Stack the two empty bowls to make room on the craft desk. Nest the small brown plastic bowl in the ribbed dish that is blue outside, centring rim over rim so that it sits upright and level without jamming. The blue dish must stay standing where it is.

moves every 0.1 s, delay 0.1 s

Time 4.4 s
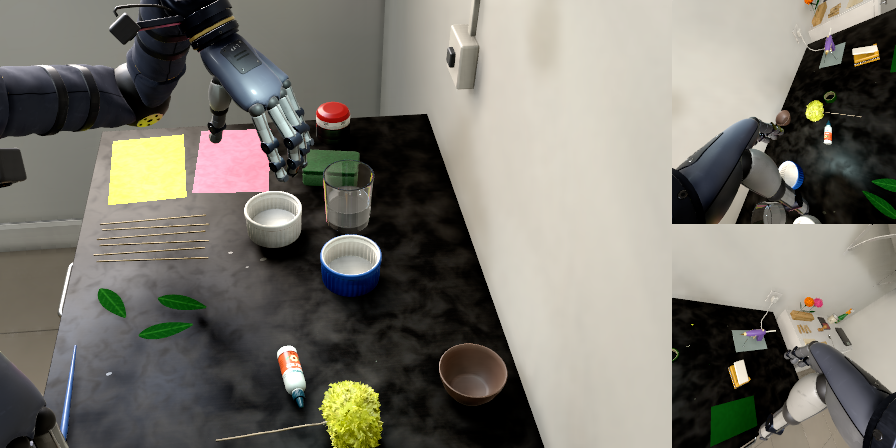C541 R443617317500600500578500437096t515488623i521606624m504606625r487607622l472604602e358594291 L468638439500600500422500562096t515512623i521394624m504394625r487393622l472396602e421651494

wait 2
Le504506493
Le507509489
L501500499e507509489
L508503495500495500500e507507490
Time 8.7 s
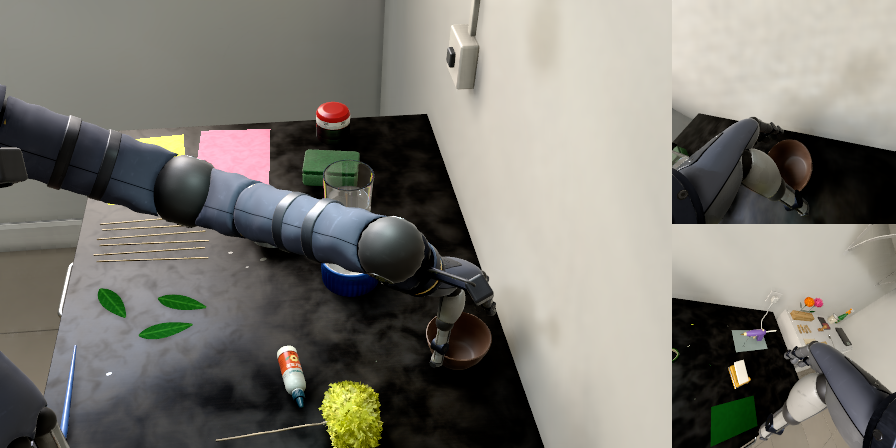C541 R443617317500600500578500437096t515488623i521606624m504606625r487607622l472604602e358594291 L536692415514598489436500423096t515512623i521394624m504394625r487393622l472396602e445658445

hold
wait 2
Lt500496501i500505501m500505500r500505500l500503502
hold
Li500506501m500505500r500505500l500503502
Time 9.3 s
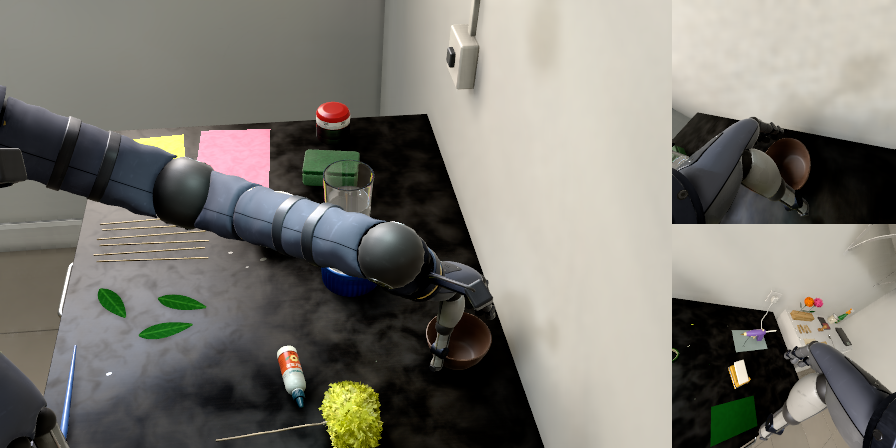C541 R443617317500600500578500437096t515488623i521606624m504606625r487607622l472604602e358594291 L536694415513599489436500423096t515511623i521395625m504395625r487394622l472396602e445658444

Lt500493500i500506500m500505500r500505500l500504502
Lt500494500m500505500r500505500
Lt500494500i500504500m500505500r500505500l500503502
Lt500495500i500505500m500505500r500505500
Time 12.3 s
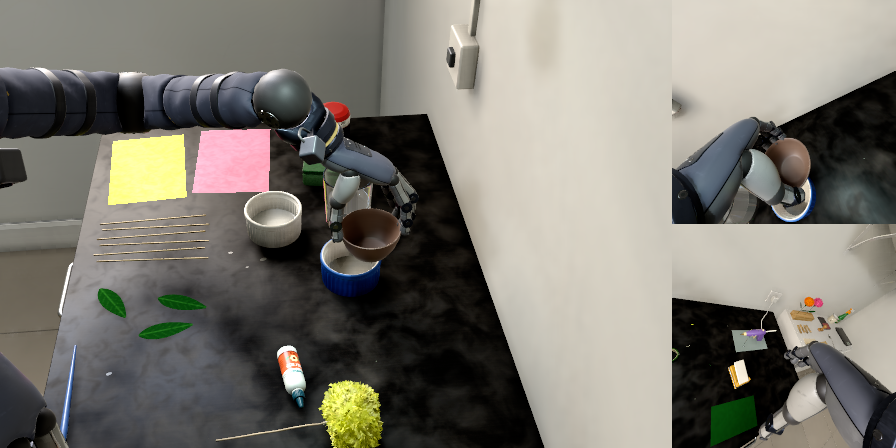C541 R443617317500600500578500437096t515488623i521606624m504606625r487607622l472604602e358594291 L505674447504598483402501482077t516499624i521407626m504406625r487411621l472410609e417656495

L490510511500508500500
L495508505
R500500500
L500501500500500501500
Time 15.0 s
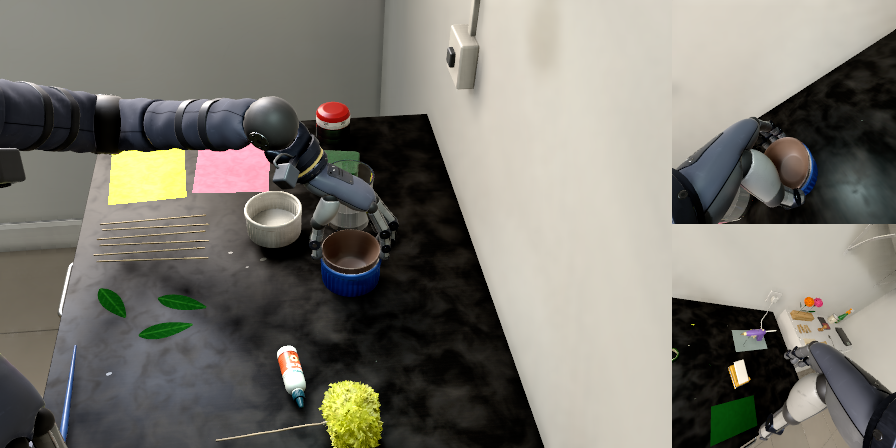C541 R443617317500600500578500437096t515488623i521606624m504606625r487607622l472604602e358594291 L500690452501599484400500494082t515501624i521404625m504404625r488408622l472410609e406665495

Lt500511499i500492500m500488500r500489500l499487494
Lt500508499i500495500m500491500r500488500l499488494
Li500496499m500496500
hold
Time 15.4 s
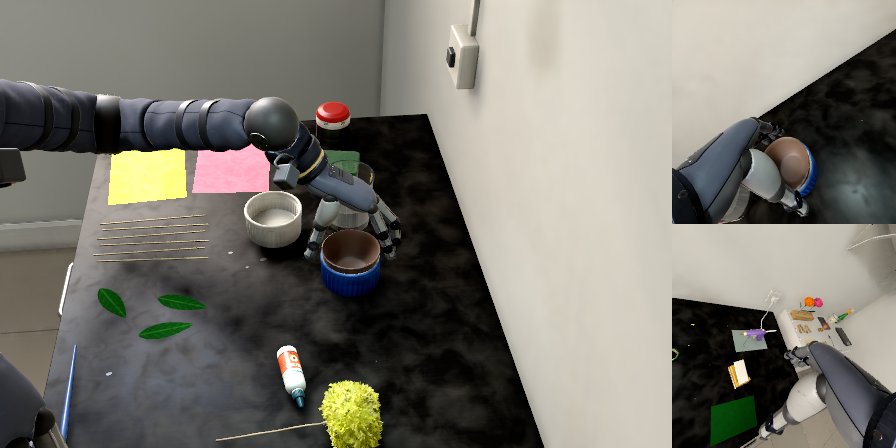C541 R443617317500600500578500437096t515488623i521606624m504606625r487607622l472604602e358594291 L500691452501599484400500494096t515512623i521396625m504393625r488395622l472398603e406665495

Lm500501500
hold
L500497500
L500491500
L499483499
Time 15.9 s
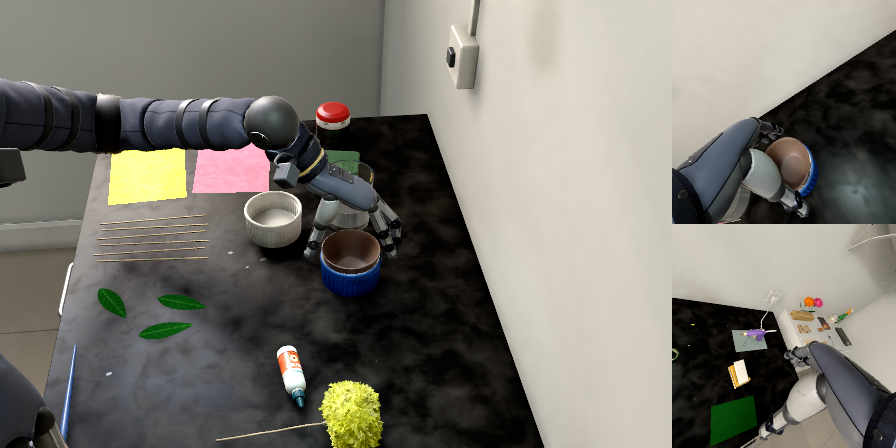C541 R443617317500600500578500437096t515488623i521606624m504606625r487607622l472604602e358594291 L500690452501599484400500494096t515513623i521394624m504393625r488393621l472398603e406665495

L498475499
L494466499
L488460499
L482463498e503488506
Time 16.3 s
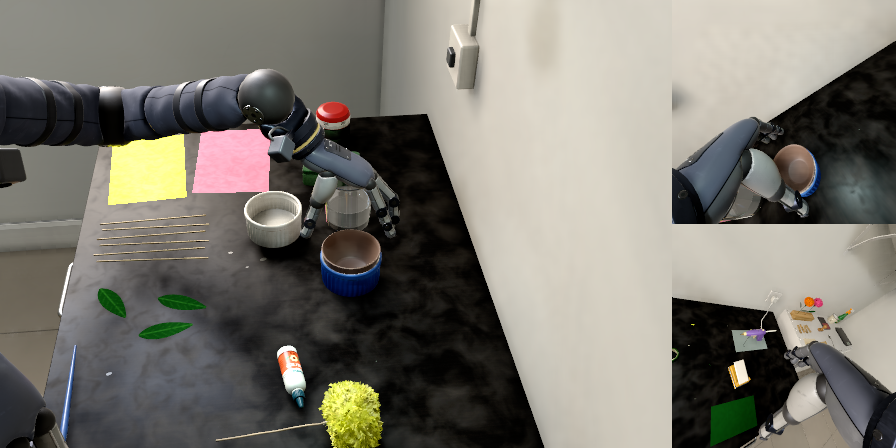C541 R443617317500600500578500437096t515488623i521606624m504606625r487607622l472604602e358594291 L498678452502599483400501494096t515513623i521394624m504393625r488393621l472398603e408662496

L479471498501500501500e499492505
L481480498
L486488499
L491495499
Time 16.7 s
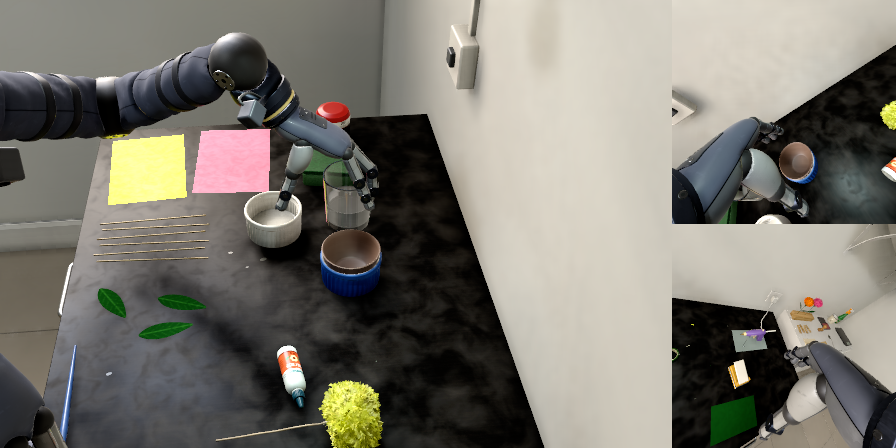C541 R443617317500600500578500437096t515488623i521606624m504606625r487607622l472604602e358593291 L490666451501599484400500494096t515513623i521394624m504393625r488393621l472398603e408659497

hold
hold
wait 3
L500499500
hold
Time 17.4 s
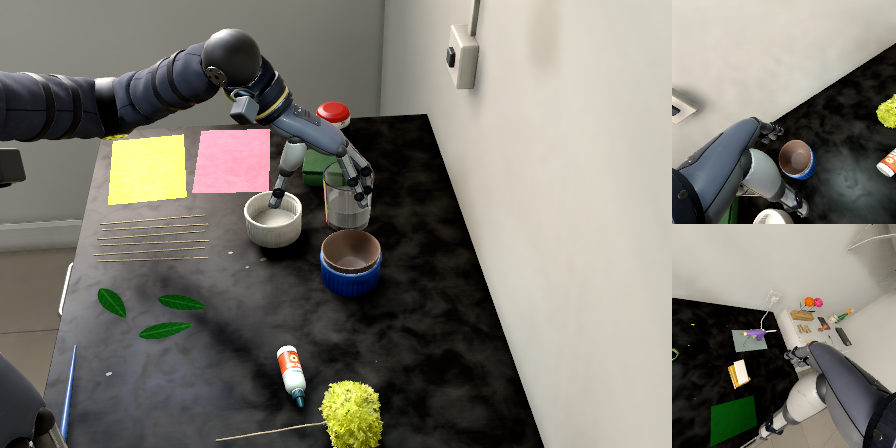C541 R443617317500600500578500437096t515488623i521606624m504606625r487607622l472604602e358593291 L489666451501599484400500494096t515513623i521394624m504393625r488393621l472398603e408659498

hold
hold
hold
hold
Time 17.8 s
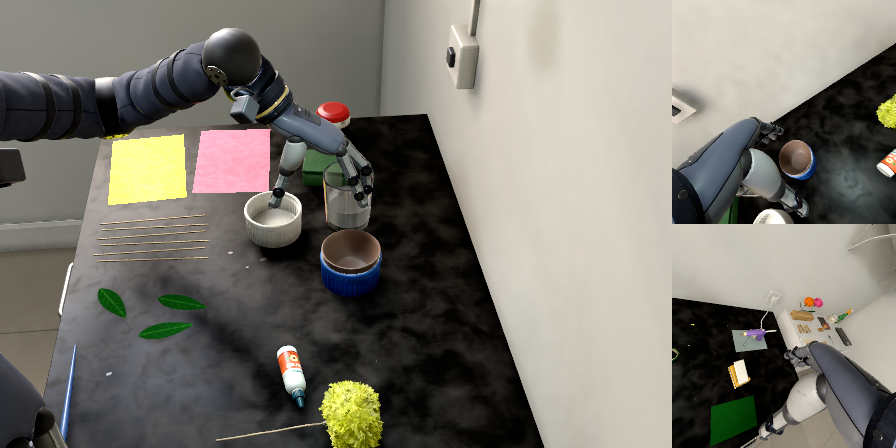C541 R443617317500600500578500437096t515488623i521606624m504606625r487607622l472604602e358593291 L489665451501599484400500494096t515513623i521394624m504393625r488393621l472398603e408659498

hold
hold
hold
hold
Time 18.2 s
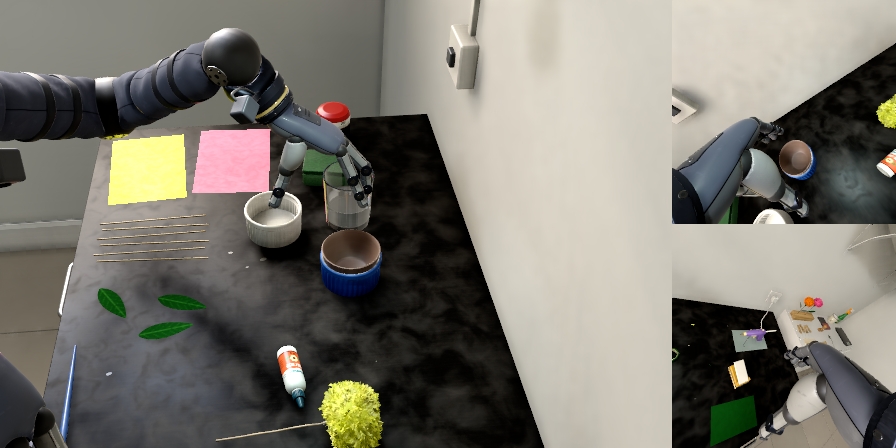C541 R443617317500600500578500437096t515488623i521606624m504606625r487607622l472604602e358593291 L489665451501599484400500494096t515513623i521394624m504393625r488393621l472398603e408659498

done
